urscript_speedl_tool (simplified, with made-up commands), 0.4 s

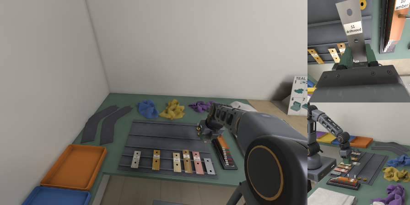R 271 498 378, 0 99 12, 100 0 -2, 35. Base. Camera 628, 0 60 80, 100 0 0

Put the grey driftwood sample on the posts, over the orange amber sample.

speedl(in_tool([0.037, 0.202, 0.003, 0.02, 0.00, -0.02]), a=5)
rq_move(179)
set_base([0.000, 0.000, 0.000])
